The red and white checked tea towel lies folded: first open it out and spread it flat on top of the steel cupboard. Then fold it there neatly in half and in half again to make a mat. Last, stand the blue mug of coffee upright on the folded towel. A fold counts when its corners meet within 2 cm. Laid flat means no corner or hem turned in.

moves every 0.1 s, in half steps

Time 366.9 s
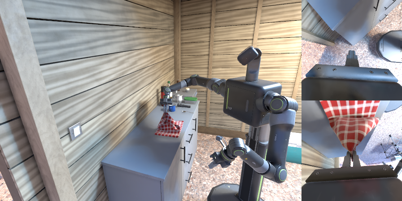C519 R524657610484576437595494468006e603595656 L573667440459583537589529534000e652668428

R504496502
hold
hold
hold
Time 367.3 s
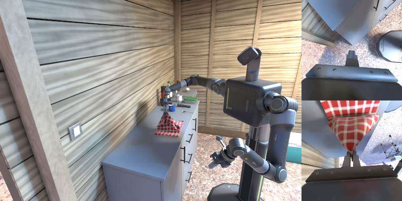C519 R524657610484576437595494468006e603595656 L573667440459583537589529534000e652668428

hold
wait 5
R511514509
R517530522
R523540531499500501500
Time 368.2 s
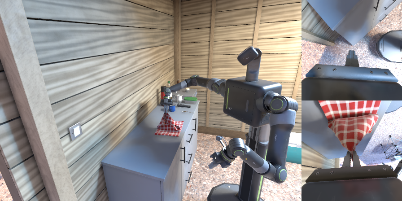C519 R526660612484576437595494468006e604597656 L573667440459583537589529534000e652668428

R527544535498500504500
R526546538498500504500
R526544538498500504500
R528542540498502504500
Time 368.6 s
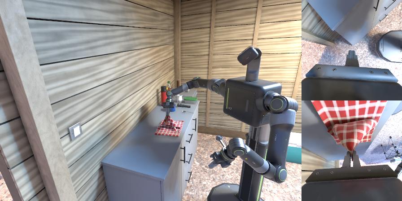C519 R531671621482574436595496468006e609602657 L573667440459583537589529534000e652668428

R526540544498502504500
R525540542497502503500
R525542542497502503500
R523542544498500504500
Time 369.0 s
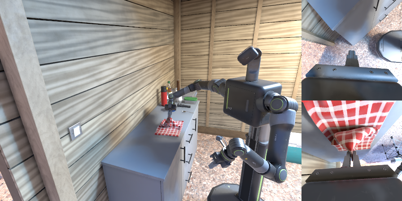C519 R535679629479573434594497467006e613609657 L573667440459583537589529534000e652668427

R523540544498500504500
R522536539
R519534536500502503500
R517528531
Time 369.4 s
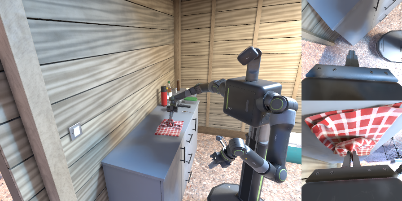C519 R540690640476571434594500466006e615618655 L573667440459583537589529534000e652668428

R514520522
R508510512
hold
hold
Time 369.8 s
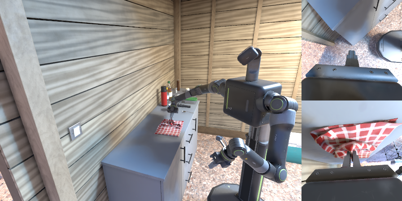C519 R541693643476571434594500466006e615621654 L573667440459583536589529534000e652668427

hold
R497478484
R489460467501498499500
R484446452500498497500
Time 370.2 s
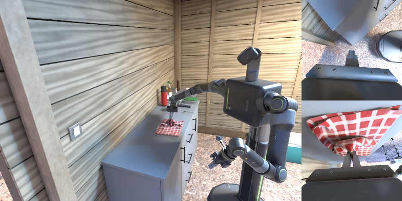C519 R539688638477571434594499467006e615617656 L573667440459583536589529534000e652668428

R480436445500500497500
R478432439500498497500
R478432437500498497500
R476434435502500496500
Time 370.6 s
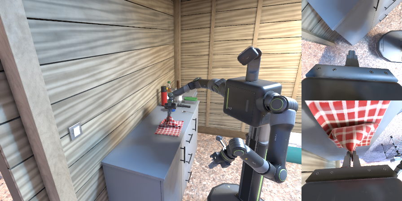C519 R534673625480573434594497467006e612603658 L573667440459583536589529534000e652668428

R477434432
R477434432500498497500
R478438431500498497500
R477440429500498497500
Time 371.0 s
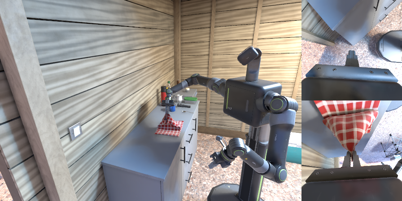C519 R527660610482574435595495468006e606593657 L573667440459583536589529534000e652668428

R478442428500498497500
R477442427501498499500
R478444425502500496500
R480448430
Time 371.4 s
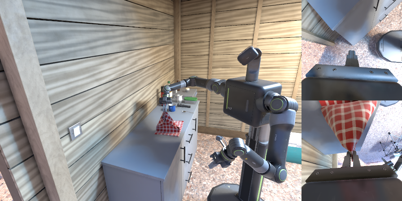C519 R522648593485575436595492469006e600597654 L573667440459584536589529534000e651668428

R481454434500500497500
R484462444
R488468454500498500500
R493476463500498500500
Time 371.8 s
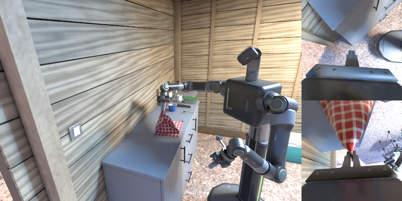C519 R517640582487576436595491470006e592608649 L573667440459584536589529534000e652668428

R496482474
R502498493
R508514509
R510522520
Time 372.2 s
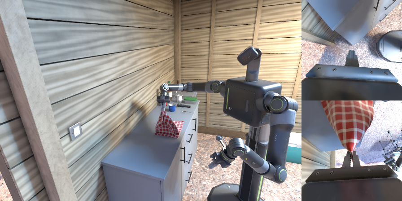C519 R517641580487576436595491470006e590610648 L573667440459583537589529534000e652668428

R511524525
R514526528
R514526530501500501500
R515524532
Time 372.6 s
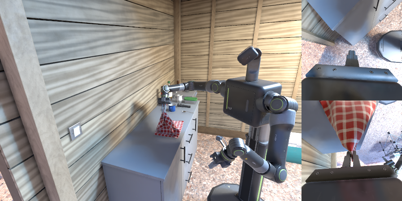C519 R520647588486576436595492470006e595608651 L573667440459583537589529534000e652668428

R517524533501502501500
R515522535
R515522535
R517522533
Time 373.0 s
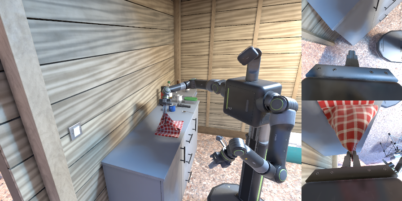C519 R522652595485576436595492469006e599603653 L573667440459583537589529534000e652668428

R515520532501500501500
R513514532
R510510529
R507506526
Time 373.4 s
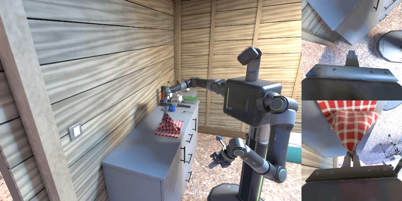C519 R524657602485576437595493469006e602600655 L573667440459583537589529534000e652668428

R505500523
R505498520501500501500
R505498517
R503496516
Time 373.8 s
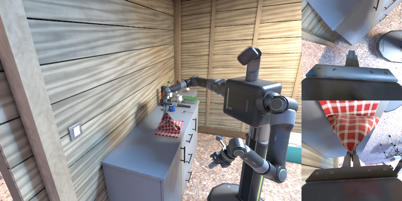C519 R524657607485576437595494469006e603598655 L573667440459583537589529534000e652668428

R502496514
hold
hold
R504496499
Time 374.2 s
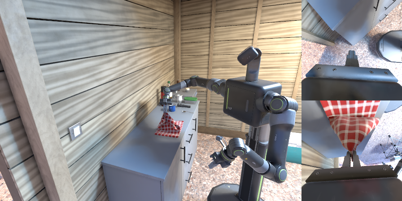C519 R524657608485576437595493469006e603597655 L573667440459583536589529534000e652668428

hold
hold
hold
R499498501
R493498504
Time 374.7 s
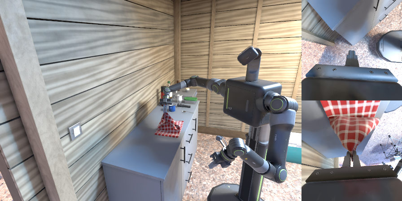C519 R523657609485576437595494469006e602598655 L573667440459583536589529534000e652668428

R493498504
R494498503500502500500
hold
R503496500
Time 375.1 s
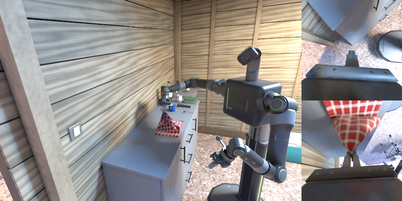C519 R521657609484576437595493468006e602601655 L573667440459583536589529534000e652668428

hold
hold
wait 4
R507514502
R511530506500500503500
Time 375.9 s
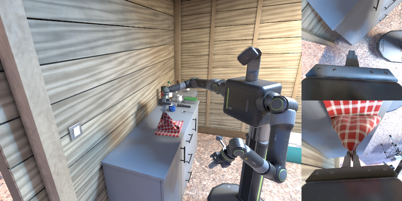C519 R521658610484576437595493468006e602602655 L573667440459583537589529534000e652668428

R516540512
R519544518497500503500
R519542524
R523540528500502503500
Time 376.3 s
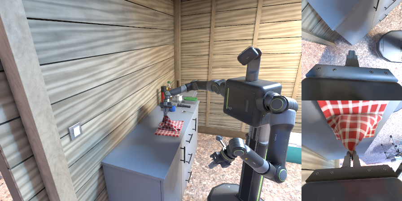C519 R524668614483575436595495468006e605608655 L573667440459583537589529534000e652668428

R524538530498502504500
R524536532
R524534535498500504500
R524534535498500504500
